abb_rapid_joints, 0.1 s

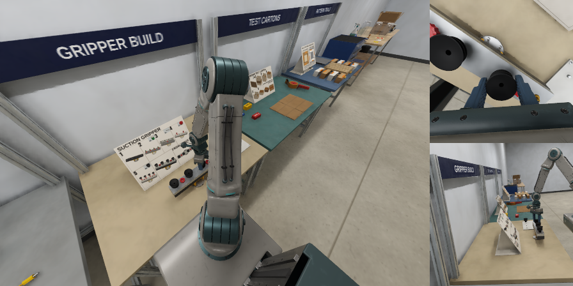R joints 47 30 23 132 -31 22 -38, 384 -167 140, 0 0 -100, 64 -77 0, 46. Torso joints 614. Base. Camera -17 96 825, 51 -46 -73, -67 -74 0
MoveAbsJ [47.2,30.3,22.7,132.4,-31.0,22.1,-38.1], vmax, fine, tool0;
g_MoveTo 46.4;
Set_torso [614.1];
Set_base [0.0,0.0,0.0];

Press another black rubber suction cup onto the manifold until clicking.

MoveAbsJ [47.3,30.2,22.8,132.4,-30.9,22.2,-38.2], vmax, fine, tool0;
g_MoveTo 60.4;
